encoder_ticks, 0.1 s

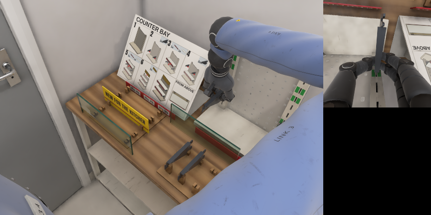R joints 99 17 -115 92 -60 -8 76, 880 17 135, 31 6 -95, 3 100 7, 0, tips 0 -10 176, 15 9 178, -15 10 177. Torso joints 680. Camera 152 -312 934, 50 43 -75, 65 -76 0
3177,2243,741,3091,1371,1953,2918,0,0,-10,176,15,9,178,-15,10,177,680

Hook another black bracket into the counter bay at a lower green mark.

3176,2241,742,3082,1372,1956,2912,0,0,9,166,15,-6,170,-15,-5,171,680
